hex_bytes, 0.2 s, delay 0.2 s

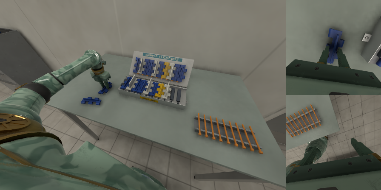R 544 239 -4, 0 100 1, 90 0 -44, 110. L -264 460 489, 1 100 0, 93 -1 -36, 28. Base. Head 26 49. Camera 1340, 0 75 66, 100 0 0

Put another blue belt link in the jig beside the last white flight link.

800800800800800800000800800800800800800FFF800800800800800
